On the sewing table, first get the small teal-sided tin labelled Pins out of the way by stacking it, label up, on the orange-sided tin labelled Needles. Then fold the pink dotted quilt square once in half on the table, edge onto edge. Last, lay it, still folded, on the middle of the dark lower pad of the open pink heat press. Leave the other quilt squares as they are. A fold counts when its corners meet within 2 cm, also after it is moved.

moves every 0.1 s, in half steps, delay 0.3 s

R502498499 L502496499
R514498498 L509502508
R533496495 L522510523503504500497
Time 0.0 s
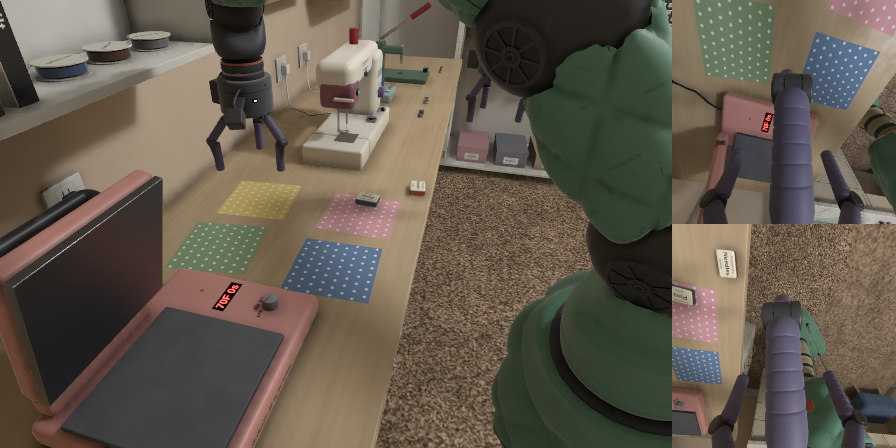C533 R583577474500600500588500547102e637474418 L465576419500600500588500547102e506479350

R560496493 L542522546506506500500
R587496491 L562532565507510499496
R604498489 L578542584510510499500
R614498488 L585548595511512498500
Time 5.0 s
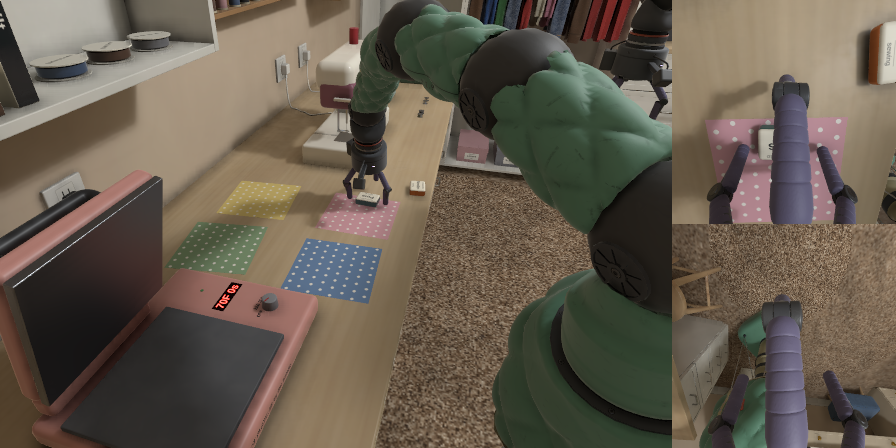C533 R648576468500600500588500547102e668465399 L522630487508597523598488516092e526523399

L500496497500500500482
hold
hold
hold
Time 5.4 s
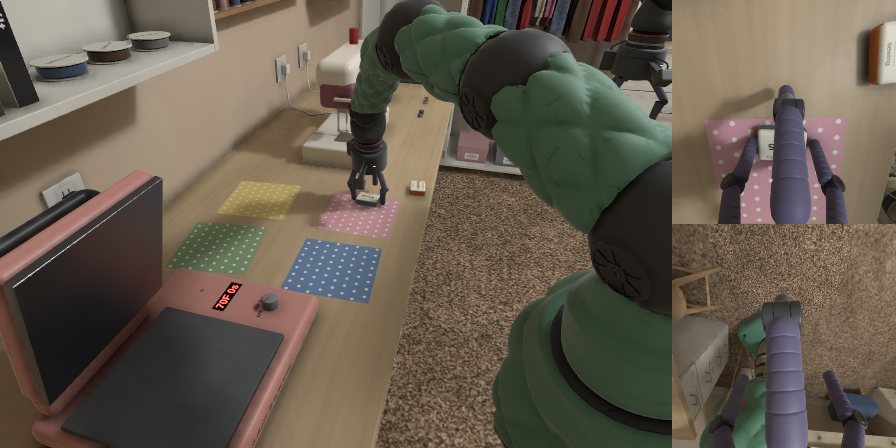C533 R648576468500600500588500547102e668465399 L522630487508597523598488516071e526524399

hold
hold
L502476499
L508458501
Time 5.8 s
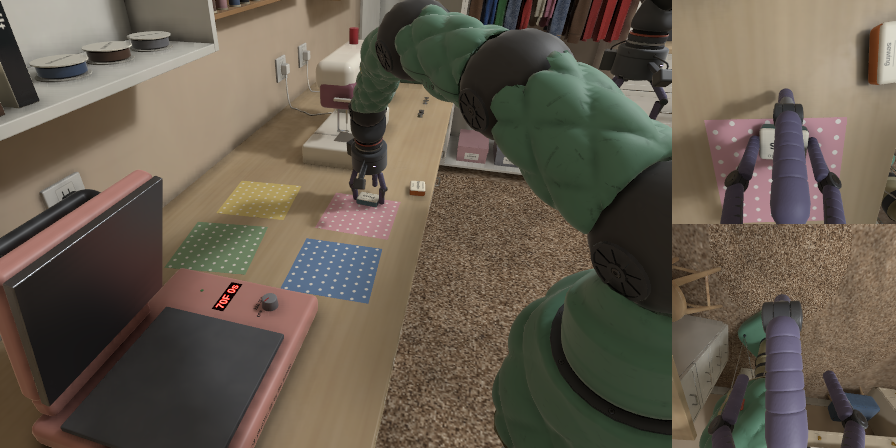C533 R648576468500600500588500547102e668465399 L522630487508597523598488516063e526524399

L524446506500508500500
L540450510500518500500
L558462518500530500500
L573476524500540500500
L582488527500546500500
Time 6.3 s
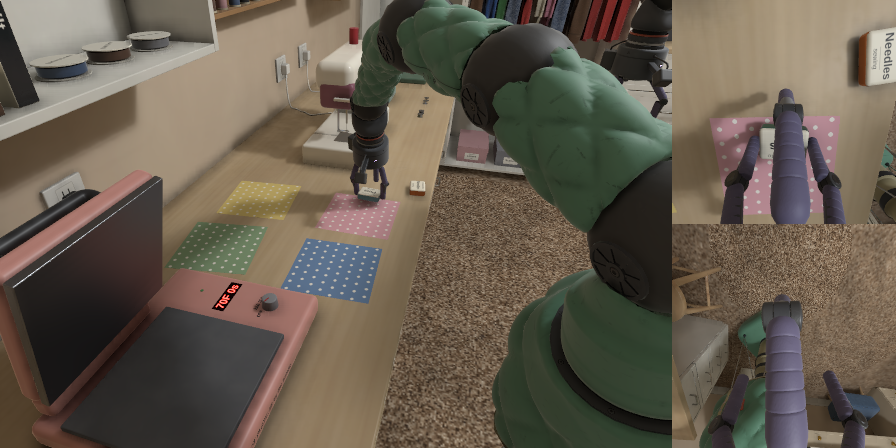C533 R648576468500600500588500547102e668465399 L523626487508597523598488515063e527521398

L587492528502550499500
L589496529502550499500
L589496529502550499500
L586494529500550500500
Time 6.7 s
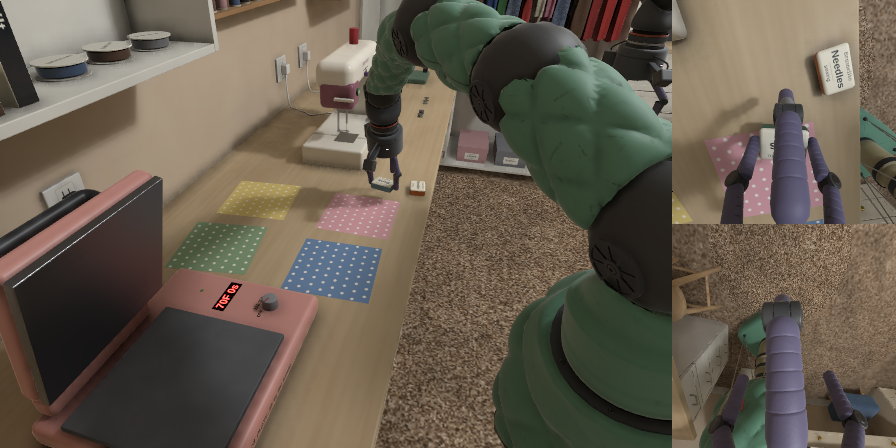C533 R648576468500600500588500547102e668465399 L534621491512597521599488497063e532520401

L582496524500546500500
L568494520502538499500
L551496514502530499500
L531494508
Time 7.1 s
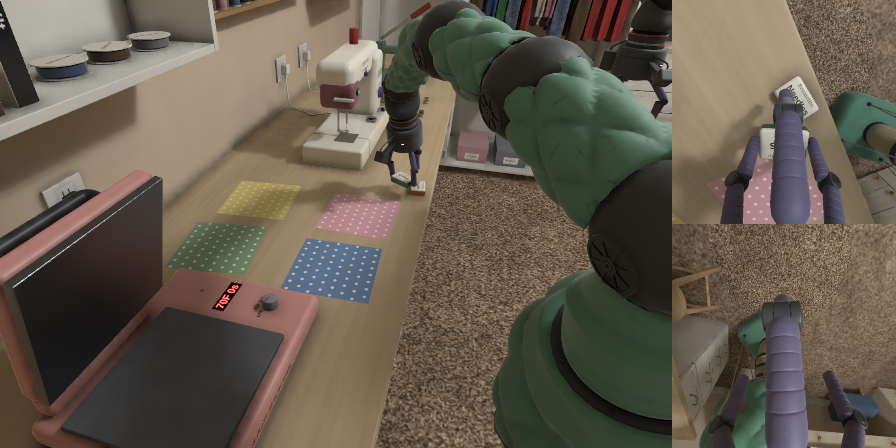C533 R648576468500600500588500547102e668465399 L547621496518597517595488470063e540526405

L517496501
L506496498
hold
hold
